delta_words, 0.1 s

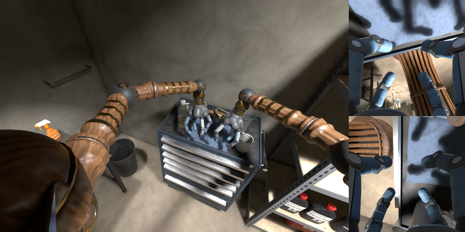R 292 656 546, -27 94 -19, 89 32 32, 78, tips 0 -49 179, 49 0 179, 0 49 179, -49 0 179. L 147 655 608, 2 93 -36, 98 5 18, 79, tips 0 49 179, 49 0 179, 0 -49 179, -49 0 179. Camera 1698, 0 66 76, 100 0 0

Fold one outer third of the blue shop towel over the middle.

R left 1 down 8 away 1 close 6t500504499i494500499m500495499r505500499 L down 7 close 7t500496499i495500499m500505499r505500499
